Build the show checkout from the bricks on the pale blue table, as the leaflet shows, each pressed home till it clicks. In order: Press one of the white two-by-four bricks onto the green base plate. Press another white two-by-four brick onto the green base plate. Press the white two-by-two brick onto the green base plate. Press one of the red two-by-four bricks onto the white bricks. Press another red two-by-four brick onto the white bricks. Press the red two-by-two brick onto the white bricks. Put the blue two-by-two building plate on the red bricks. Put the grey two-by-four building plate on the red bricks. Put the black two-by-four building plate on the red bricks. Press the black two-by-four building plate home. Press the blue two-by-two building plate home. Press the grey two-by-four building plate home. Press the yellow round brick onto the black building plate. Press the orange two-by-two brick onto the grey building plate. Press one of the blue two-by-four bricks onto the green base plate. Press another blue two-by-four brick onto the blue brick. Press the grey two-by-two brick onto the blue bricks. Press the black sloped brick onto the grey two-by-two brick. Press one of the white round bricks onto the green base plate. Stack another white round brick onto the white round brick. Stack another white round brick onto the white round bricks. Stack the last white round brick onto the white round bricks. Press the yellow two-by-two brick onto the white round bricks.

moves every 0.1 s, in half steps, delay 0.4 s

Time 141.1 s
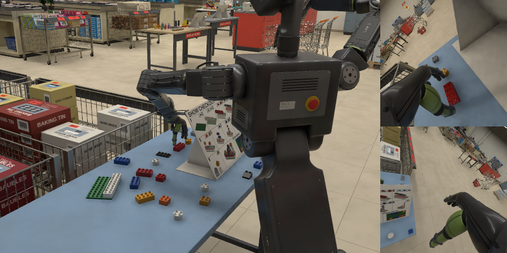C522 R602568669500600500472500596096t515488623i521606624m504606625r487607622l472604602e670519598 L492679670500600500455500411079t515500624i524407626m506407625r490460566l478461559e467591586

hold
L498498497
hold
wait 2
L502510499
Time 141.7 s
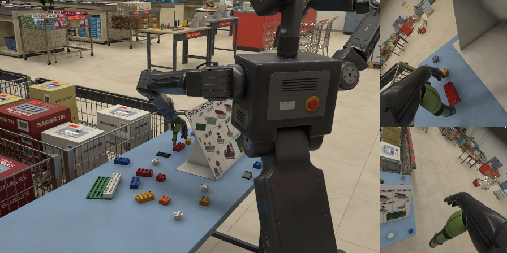C522 R602568669500600500473500596096t515488623i521606624m504606625r487607622l472604602e670519598 L491679670500600500455500411079t515500624i524407626m506407625r490460566l478461559e467591586

L503524500
L504530499
L500526497500500503500
L500516497
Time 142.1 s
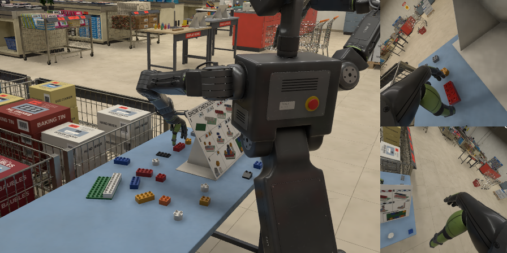C522 R602568669500600500473500596096t515488623i521606624m504606625r487607622l472604602e670519598 L491680670500600500455500411079t515500624i524407626m506407625r490460566l478461559e467592586

L500504497500500500500
hold
hold
L500500497t500492501i500505500m500507501
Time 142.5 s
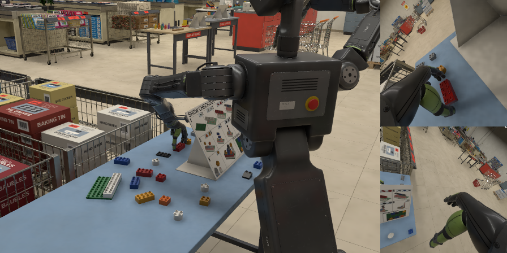C522 R602568669500600500473500596096t515488623i521606624m504606625r487607622l472604602e670519598 L491686670499600499455499411079t515500624i524407626m506407625r490460566l478461559e469596587

Lt500486501i500511500m500513501
L502500499t500487500i500511500m500512500
Lt500491500i500511500m500510500
Lt500496500i499501500m500503499
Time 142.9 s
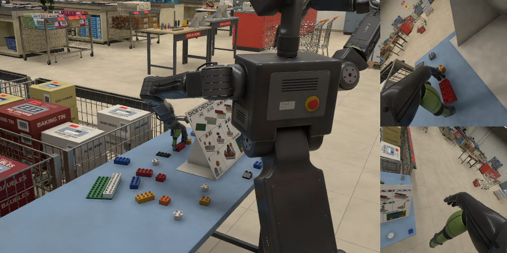C522 R602568669500600500473500596096t515488623i521606624m504606625r487607622l472604602e670519598 L491686670499600499455499411071t515496625i524410626m506410625r490460566l478461559e469597586

L500492497t501481498i499506499m500508498r500500498l501500498
L498470497t502467494i498512498m500514496r500500497
L488448491t503464493i499516498m499516496r500500497l501500497
L456450466500496500500t503463491i499520497m499521495r500500497e456452473
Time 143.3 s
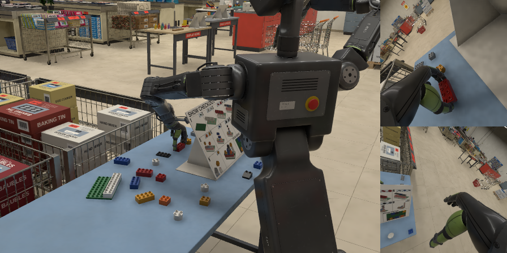C522 R602568669500600500473500596096t515488623i521606624m504606625r487607622l472604602e670519598 L491687671499600499455499411060t515492625i524417626m506417626r490460566l478461559e470597586

L421466437500492500500r500500497l500500498
L401474425500488500500t502464491r500500497l500500498
L397476423500486500500i498519498r500500497l500499498
L400478420500486500500e448480416
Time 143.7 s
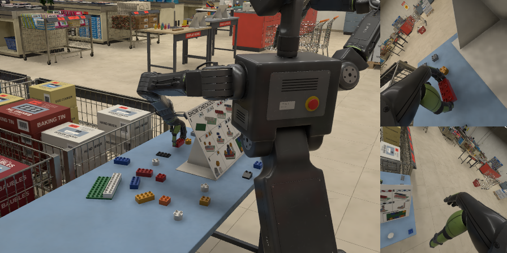C522 R602568669500600500473500596096t515488623i521606624m504606625r487607622l472604602e670519598 L485678666499600500456499410058t515489625i524417625m506417625r490460562l479461556e464590584

L405478419499486498500r500499497l500499498e455484416
L411480415499486498500e461484411
L419482406500488500500e466488407
L426484398500488500500r500499499l500499498e473486402
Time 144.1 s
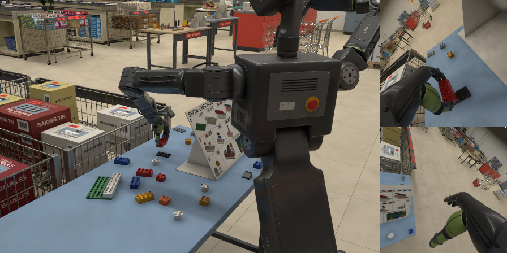C522 R602567669500600500472500596096t515488623i521606624m504606625r487607622l472604602e670520598 L466674652499600500464500407058t515490624i524417625m506417625r490460559l479460554e451584566

L436488391500486500500
L445492386500486500500
L453494384500486500500r499499499
L459496382497488500500
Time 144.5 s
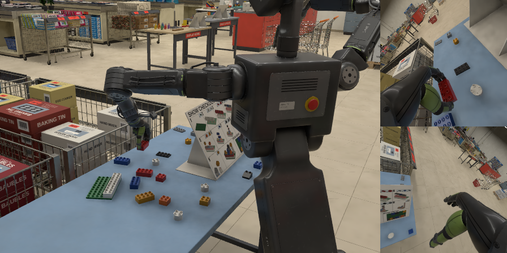C522 R602567669500600500473500596096t515488623i521606624m504606625r487607622l472604602e670520598 L446670629499600500475500403058t515490624i523417625m506417625r490459557l478459551e443580545

L465500380497488500500
L469508385500488500500
L472514398500488500500
L482526431500490500500
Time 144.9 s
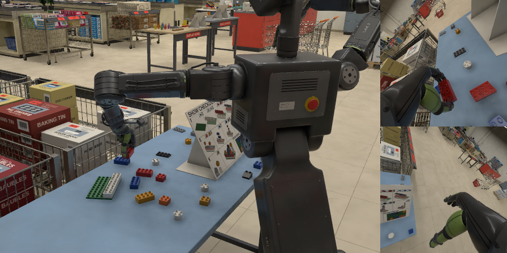C522 R602567669500600500473500596096t515488623i521606624m504606625r487607622l472604602e670519598 L436670604499600500485499401058t515490624i523417625m506417625r490458556l478458551e442579522

L490536465500494500500t501463491r500499500
L497526490
hold
hold
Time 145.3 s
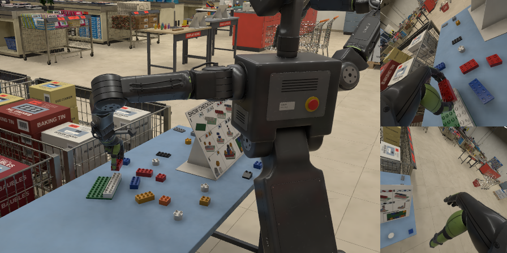C522 R602567669500600500473500596096t515488623i521606624m504606625r487607622l472604602e670519598 L431673586499600500493500400058t515490624i523417625m506417625r490458556l478458551e445577506

L502496499500498500500
hold
hold
hold
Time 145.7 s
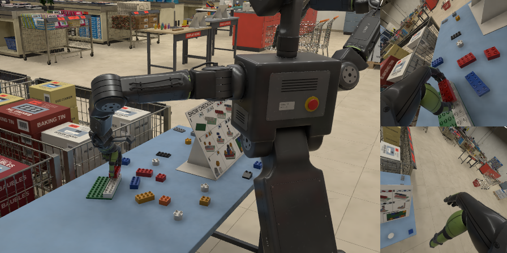C522 R602568669500600500473500596096t515488623i521606624m504606625r487607622l472604602e670519598 L430677585499600500493500400058t514490624i523417625m506417625r490457556l478458551e445578508

hold
L504496499
hold
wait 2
L503500500499502498500
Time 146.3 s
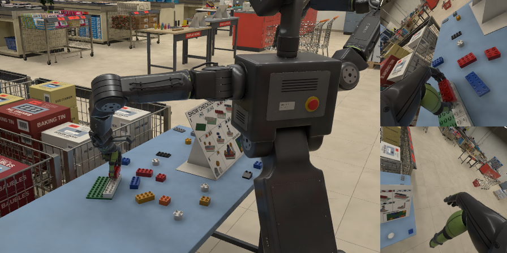C522 R602568669500600500473500596096t515488623i521606624m504606625r487607622l472604602e670519598 L430677585499600500494500400058t514490624i523417625m506417625r490457556l478458551e445578508

L502504503
L502508503
L503508500
hold
hold
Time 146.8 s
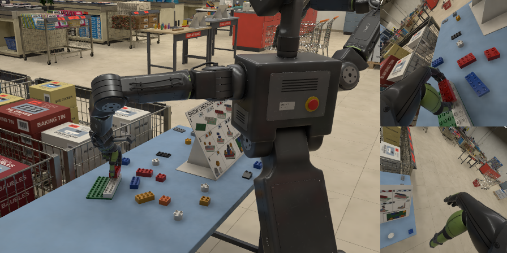C522 R602567669500600500473500596096t515488623i521606624m504606625r487607622l472604602e670519598 L431677585500600499493499400058t514490624i523417625m506417625r490457556l478458551e445578509

L503498498
hold
hold
L502498499
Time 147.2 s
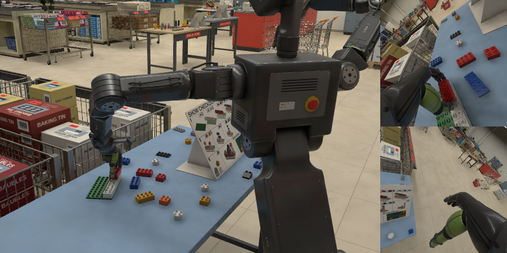C522 R602567669500600500473500596096t515488623i521606624m504606625r487607622l472604602e670519598 L431679585500600499493499400058t514490624i523417625m506417625r490457556l478458551e444578510

L502500499
L502502499
L502504499
L503510498
L504518495
L502524493497500500500t503463492
